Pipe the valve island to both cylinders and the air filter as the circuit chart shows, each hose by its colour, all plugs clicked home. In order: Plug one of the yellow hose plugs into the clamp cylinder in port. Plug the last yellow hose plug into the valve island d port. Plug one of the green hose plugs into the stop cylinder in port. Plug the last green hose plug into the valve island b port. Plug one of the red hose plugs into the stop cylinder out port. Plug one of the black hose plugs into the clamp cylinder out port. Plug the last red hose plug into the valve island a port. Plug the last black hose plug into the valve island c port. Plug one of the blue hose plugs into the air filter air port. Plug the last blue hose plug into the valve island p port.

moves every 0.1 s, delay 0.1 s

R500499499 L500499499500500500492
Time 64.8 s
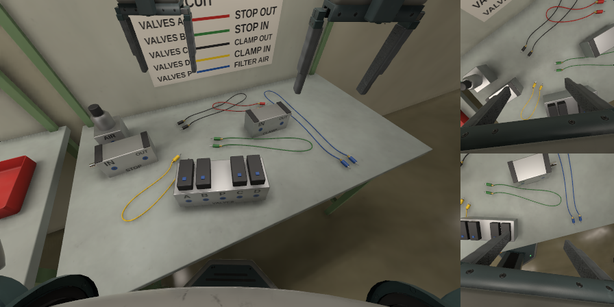C551 R555552336500600500600500499128e630501299 L458558372500600500600500499128e394504318

R507499496 L493502499500499500500
R518499492 L481506499500497500500
R533499486 L464512499500494500500
R546499481e534517471 L449517498500491500500
R556499478e539520463 L436521498500488500500
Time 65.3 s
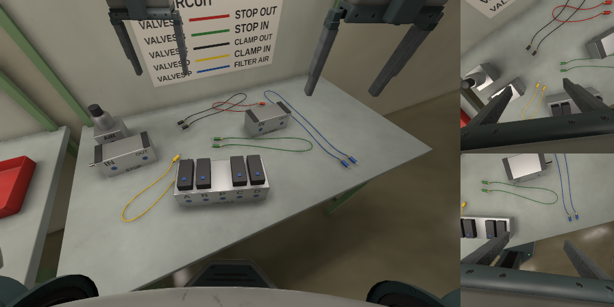C551 R563552333500600500600500499128e635503296 L451561372500600500600500504120e390506316

R560499476e539523460 L428524499500487500500
R561499476e537526459 L424526499500487500500
R562500476e534528459 L422527499500487500500
R561499476e531528459 L422527499500487500500
R559499477e527528461 L423527499500486501500
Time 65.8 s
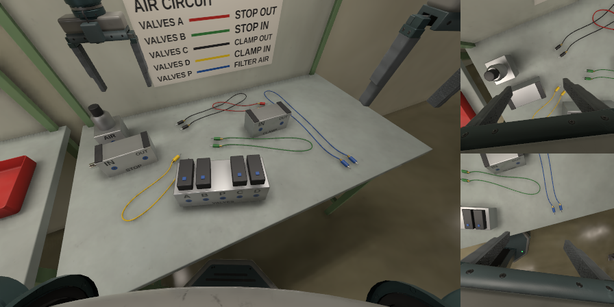C551 R592552323499600500600501499128e655516274 L416573372501600500597499525120e367517303

R550499480e520523468 L427526499500487501500
R539500485 L432523499501488501500
R525499490 L444519499501490501500
L458514500500492501500
L475508500
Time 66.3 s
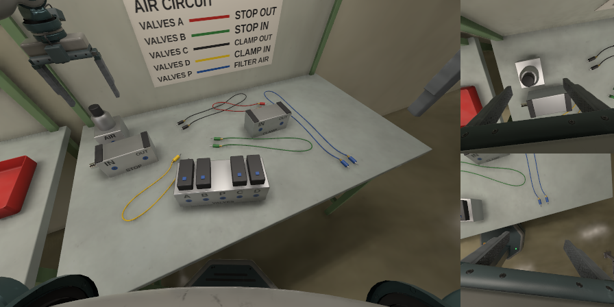C550 R608552318499600500600501499128e661523264 L390583372501600500592499540120e357525294

L488503500
hold
hold
L500499498
hold
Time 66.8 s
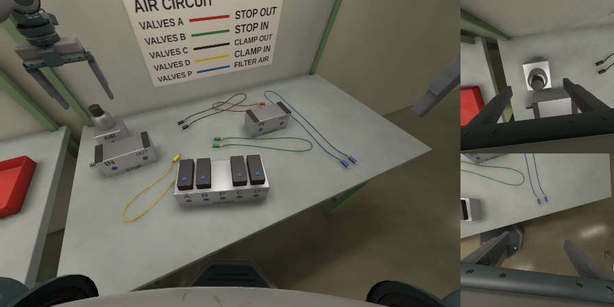C550 R608552317500600500600500499128e662523264 L385584372500600500591500542120e355526293

hold
hold
R500499498 L500498498
hold
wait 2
L500501499
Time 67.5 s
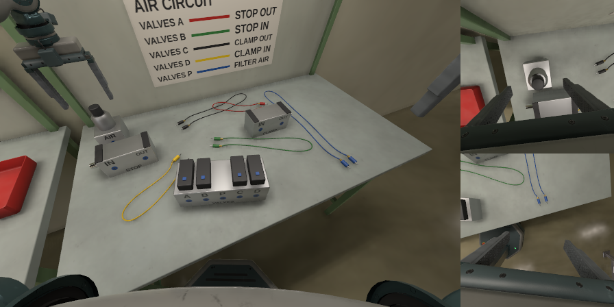C550 R608552317500600500600500499128e662523264 L385584371500600500591500542120e355526292

L501510499501499500500e500501500
L501522499
L500533499
L500541500500499499500
L499546500
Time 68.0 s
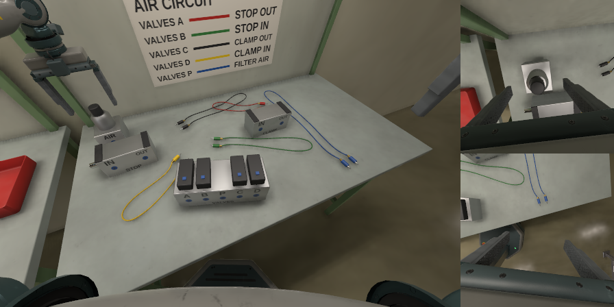C550 R608552317500600500600500499128e661523264 L385592371500600500590500543120e354528292

L500547499
L500546498e499515504
L500544498
L500537499
L500529499
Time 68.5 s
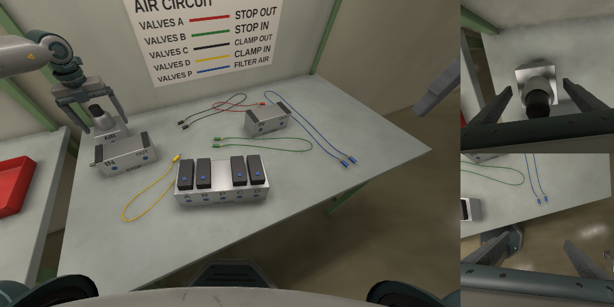C550 R608552317500600500600500499128e662523264 L385614371500600500590500544120e353537293

L500517499
hold
hold
L500499499500500500460
L500499499500500500460
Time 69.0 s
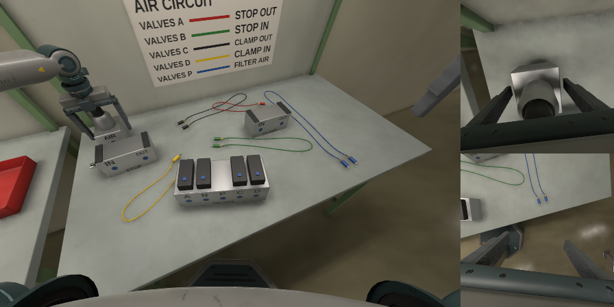C550 R608552317500600500600500499128e662523264 L385619371500600500590500544120e353539293

L500499500500500500460
L499499499500500501460
L499499499500500500490
L499499499500500500490
L499499499500500500490
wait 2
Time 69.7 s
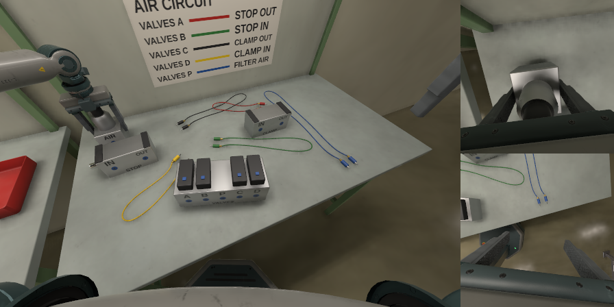C550 R608552317500600500600500499128e662523264 L385619371500600500590500544090e353539293

hold
hold
L497495502
L495492506
L492491511
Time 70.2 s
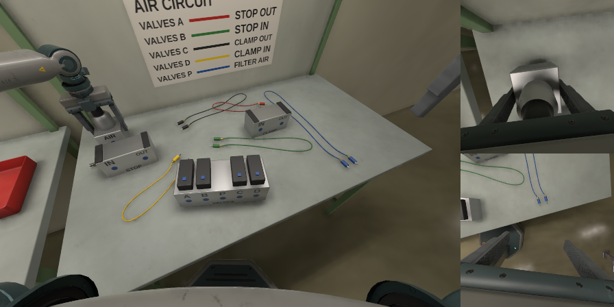C550 R608552317500600500600500499128e662523264 L385619372500600500590500544090e353539293

L491491516
L491491518
L492492517
L494496514
L495498510
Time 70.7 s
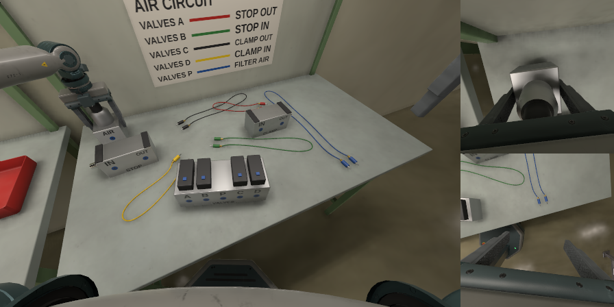C551 R608552317500600500600500499128e662523264 L381619378501600499590500544090e356539297

L497499507
L498499505501500500530
hold
hold
hold
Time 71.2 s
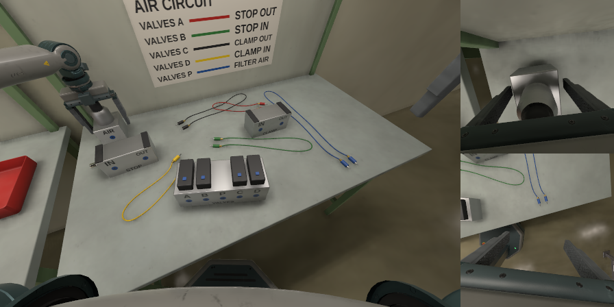C551 R608552317500600500600500499128e662523264 L381619380500600500590500544120e357539298

hold
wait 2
R500499499
hold
hold
L500487499
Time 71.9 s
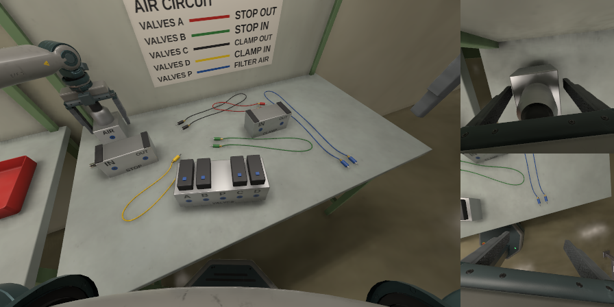C551 R608552317500600500600500499128e662523264 L381619380500600500590500544120e357539298

L500474499
L500457499e503480499
L500446499e504477499
L501438499e506475501
L503435497500501500460e507475502
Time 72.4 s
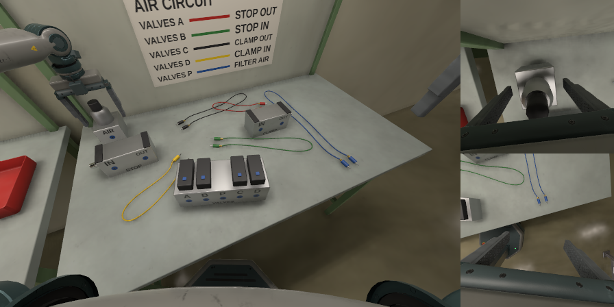C551 R608552317500600500600500499128e662523264 L381607380500600501590499544120e357534297

L511436493500504500460
L522441487500508500460
L540456478499515501465
L554472471499520501500
L564486466499524500500e505488501
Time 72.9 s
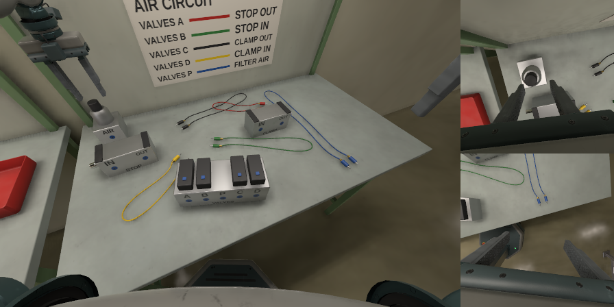C550 R608552317500600500600500499128e662523264 L388581376500600501593499536048e359524296

L568495464500526500500
L570498463500526499500
L570500463499526499500
L570500463499526499500e517491517
L570501463499527499500e522488520
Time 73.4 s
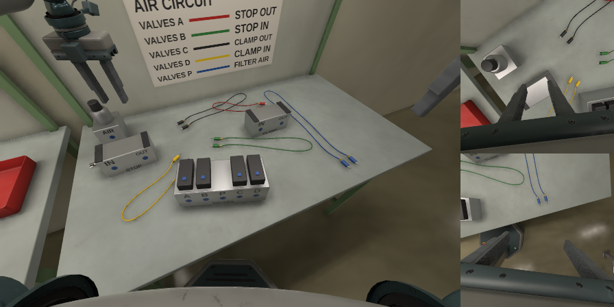C550 R608552317500600500600500499128e662523264 L420577360500600501600501495049e363519299

L570501463499527499500e525487522
L569503463499526499500e529489525
L562512467499523499500e529494526
L552524472499519499500
L537535480499514499500
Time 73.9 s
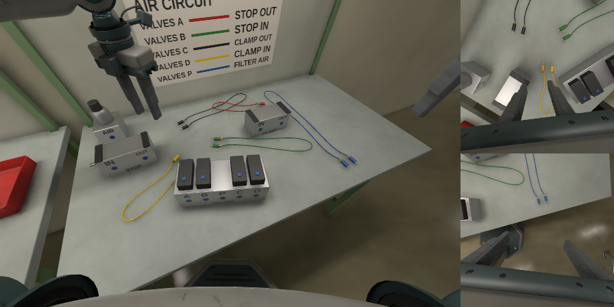C550 R608552317500600500600500499128e661523264 L449580346499600501591501458049e374514309

L524541487499509499500
L512542492
L505540496500502499500e500520509
L501538498e499519507
L499537499e499519506
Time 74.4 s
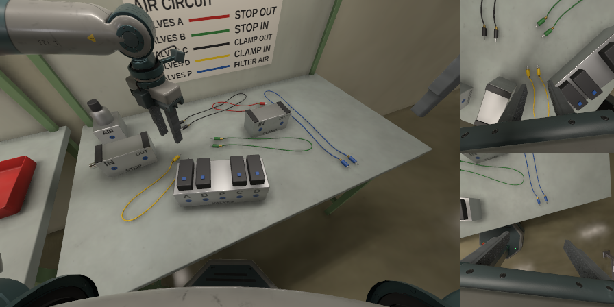C551 R608552317500600500600500499128e661523264 L457597341500600500585500448049e377522315

L499538499500500499500e499521506
L499537499
L499532499
L500526499
L500516499
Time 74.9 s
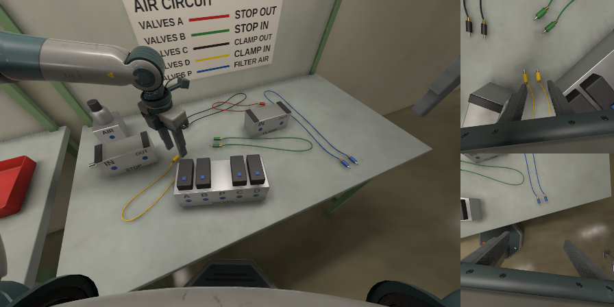C551 R608552317500600500600500499128e661523264 L457613341500600500585500448049e377530317

hold
hold
hold
L500508498500500500481
L500517498
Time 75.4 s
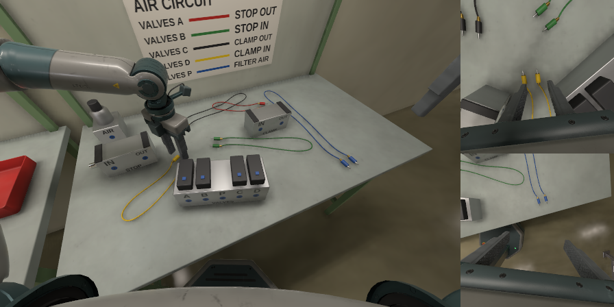C550 R608552317500600500600500499128e661523264 L457616341500600500585500448049e377531318

L501525497500501500500
L501527498e504514506
L501525498
L501521498
L500513498
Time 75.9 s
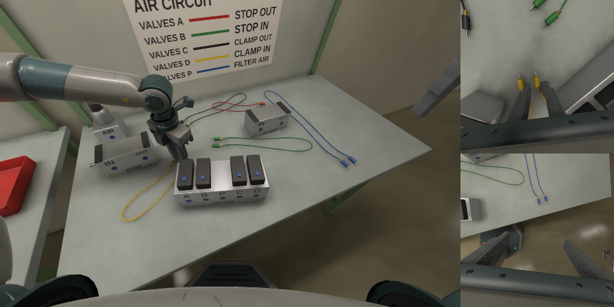C550 R608552317500600500600500499128e661523264 L458627341500600500585500447030e378538320

hold
hold
L499499499500500500471
hold
hold
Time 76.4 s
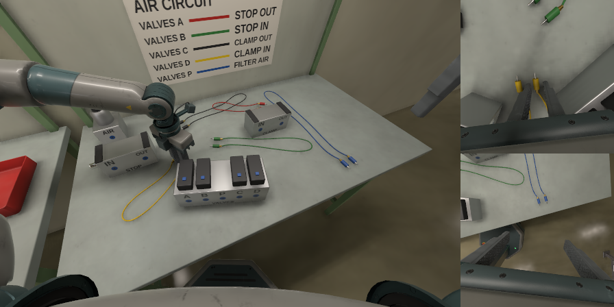C550 R608552317500600500600500499128e661524264 L458629340500600500585500447013e379539321

hold
hold
hold
L500487499
L501474500
L508460502501498500500
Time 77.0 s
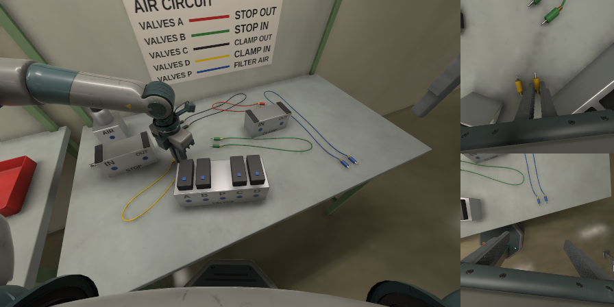C551 R608552317500600500600500499128e661523264 L458627340500600500585500447013e379539320

L518457503500494500500e514473505
L536468507500488500500e533477517
L551483511499482500500e549485527
L562495513499479500500e560493532
L565498515500478500500e563496530
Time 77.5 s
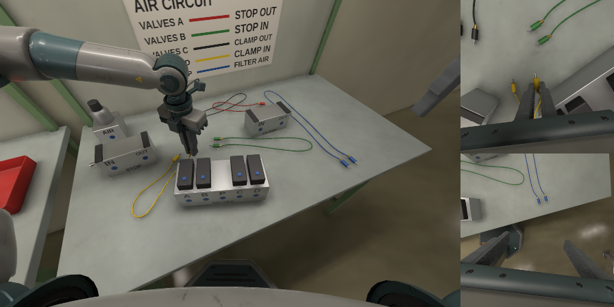C550 R608552317500600500600500499128e661523264 L474614345500600499593500465013e393528328

L566499514501478499500e564498526
L565499514501478499500e564500522
L565499514501478499500e565502519
L565499515501478499500e565502515
L566499515501478499500e566504512
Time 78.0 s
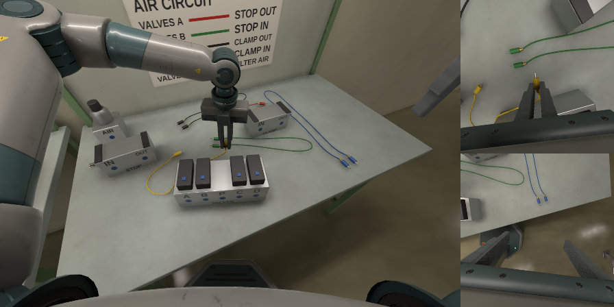C551 R608552317500600500600500499128e661523264 L503614352499600499600501498013e422528338

L566499514501478499500e566504508
L565499514501478499500e567506505
L563500515501479499500e565506501
L553506520501481499500
L541513524501484499500
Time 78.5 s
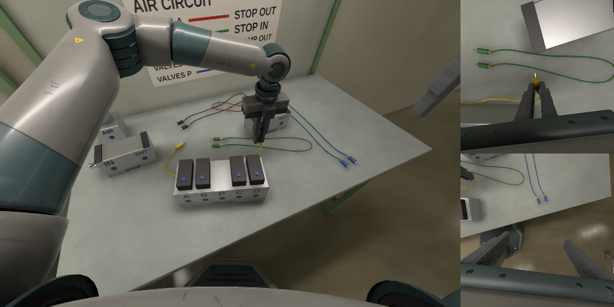C551 R608552317500600500600500499128e661523264 L531614359499600499595501530013e450530340

L522518525501490499500
L506517522501495499500
L497512514
hold
hold
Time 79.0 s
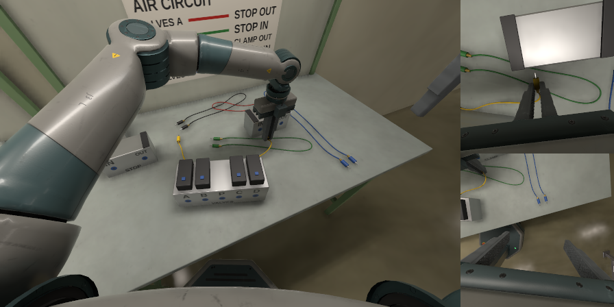C551 R608552317500600500600500499128e661523264 L536621367500600499592500539013e457535340

hold
hold
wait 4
L498499499
hold
hold
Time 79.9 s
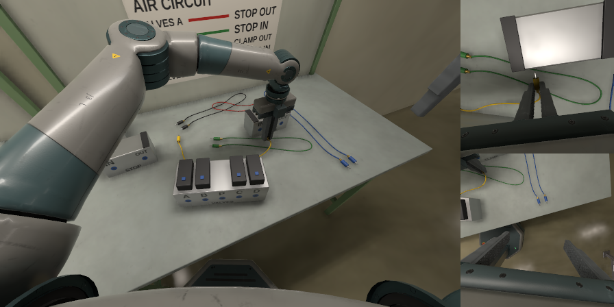C551 R608552317500600500600500499128e661523264 L536621367500600500592500538013e457536340

hold
L498498502499500500500
L497498505499500499500
L497498507
L496499507
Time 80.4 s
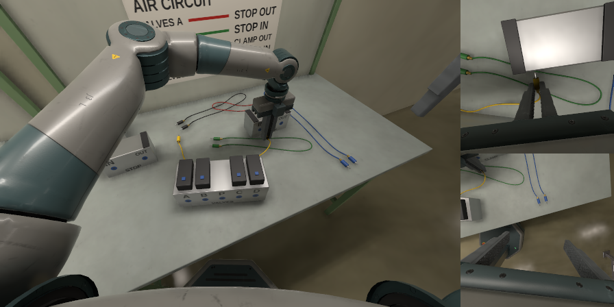C551 R608552317500600500600500499128e661523264 L535621368501600499592500538013e457536340

L496499506
L496499505
L496499505
L496499505
L497498504
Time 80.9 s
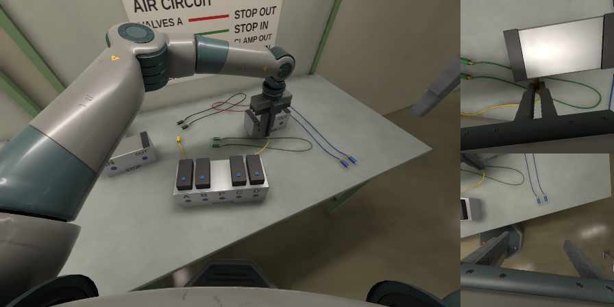C551 R608552317500600500600500499128e661523264 L534621371501600498592500538013e456537340

L498498503500500500500
hold
hold
hold
L495500508
L493502513
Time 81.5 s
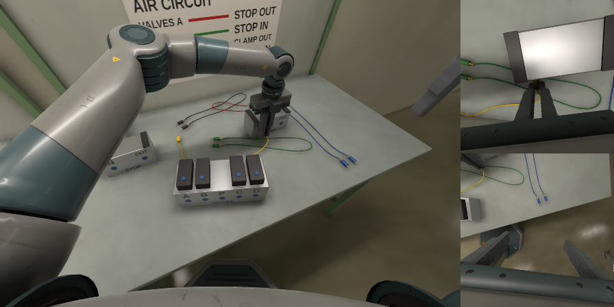C550 R608552317500600500600500499128e661523264 L534621372501600497592500538013e456538341

L493502514
L494502511
L494502510
L496502506
L497500502
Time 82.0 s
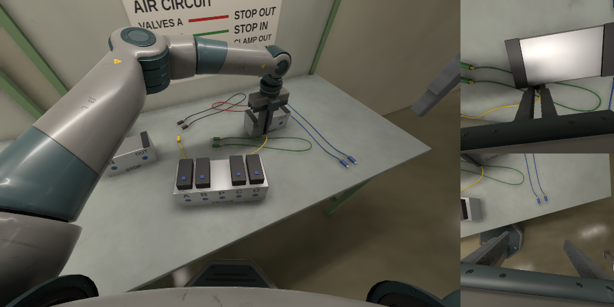C550 R608552317500600500600500499128e661523265 L533621375501600497592500538013e456539341

L499499498
L499498497
L499498497
hold
hold
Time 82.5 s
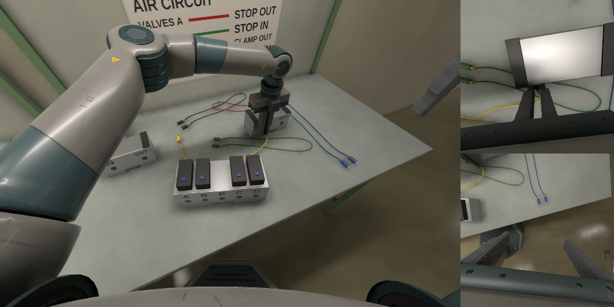C551 R608552317500600500600500499128e661523264 L533621373501600498592500538013e456538340

L499498497500499500517
hold
L499498498
hold
L500493498
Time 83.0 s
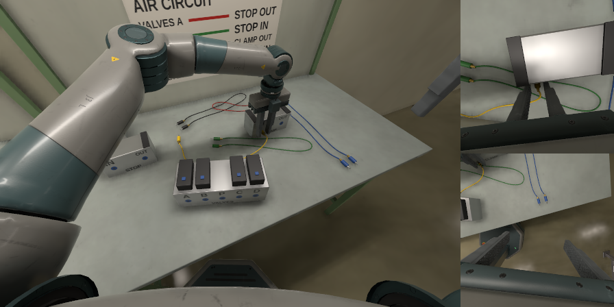C551 R608552317500600500600500499128e661523264 L533621373501600498592500539030e456537341

L501483496
L500468492500500500519
L498455488
L483455489500502500500
L459469494500503500500e462478499
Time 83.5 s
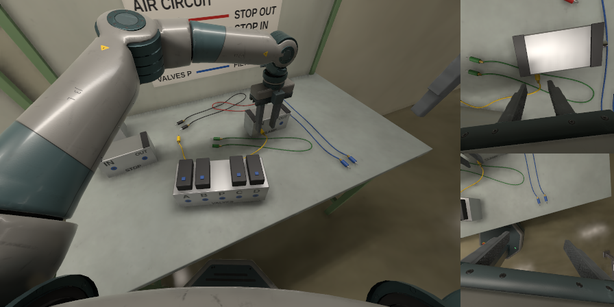C551 R608552317500600500600500499128e661523264 L532607370501600499592500538049e453529339

L437485499500504500500e444486500
L425495502500504500500e433492498
L422498502500504500500
L422499502500504501500
L423499503500504501500
